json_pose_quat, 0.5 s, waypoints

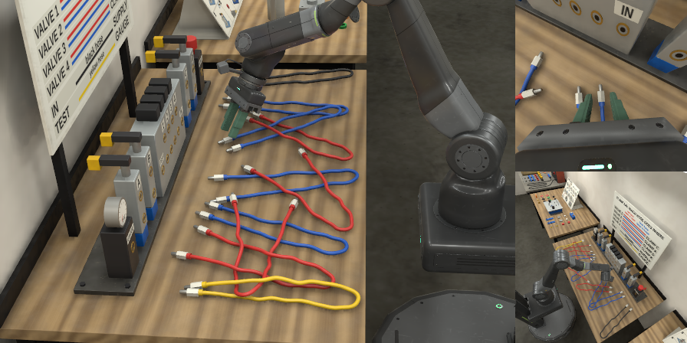R 642 -132 35, 41 29 -86, 58 -81 0, 32. Base. Camera 302 1563 1025, 13 -83 -54, -99 -13 -5
{"arm": {"position": [0.642, -0.132, 0.035], "rotation": [0.079, -0.920, -0.294, -0.248], "gripper": 0.032}, "base": [0.000, 0.000, 0.000]}

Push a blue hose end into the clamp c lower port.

{"arm": {"position": [0.642, -0.133, 0.015], "rotation": [0.078, -0.920, -0.294, -0.248], "gripper": 0.000}}
